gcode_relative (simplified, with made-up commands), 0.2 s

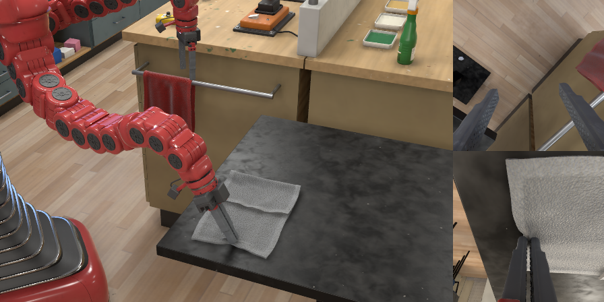R 460 -787 768, 34 -33 -88, 69 72 0, 4. L 592 -106 891, 0 0 -100, 0 100 0, 80. Camera -1 -1878 1702, 33 80 -51, 93 -38 0

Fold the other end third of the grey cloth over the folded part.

T1 G91 G1 X0.0 Y0.0 Z0.0 A0.0 B0.0 C0.0 S0.0
